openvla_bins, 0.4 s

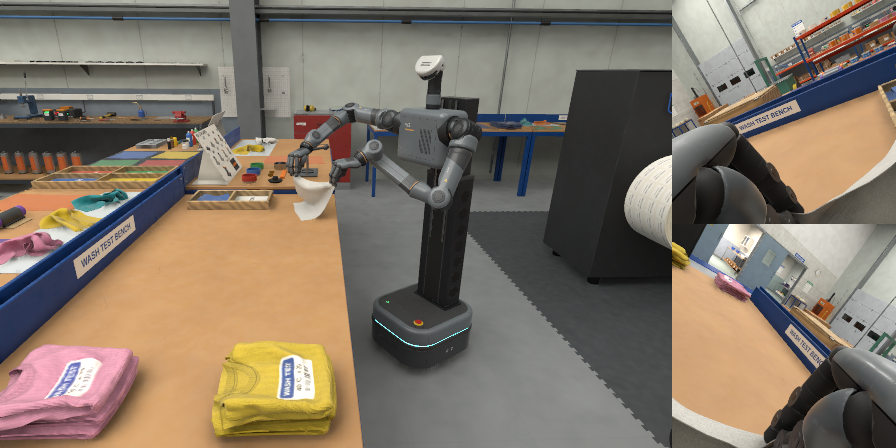R -183 -232 1907, -16 99 -1, -54 -10 -83, 0, tips 15 44 124, 24 51 125, 6 48 125, -13 47 121. L -12 -184 1778, -44 84 32, 80 20 57, 0, tips 16 -41 124, 24 -51 125, 6 -48 125, -13 -48 121. Base. Camera 606, 1 -94 -35

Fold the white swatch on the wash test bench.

114 99 96 149 105 106 0 129 131 126 127 126 126 128 127 127 128 128 128 132 90 124 145 112 103 0 128 128 128 128 128 128 128 128 128 128 128 128 128 128 128
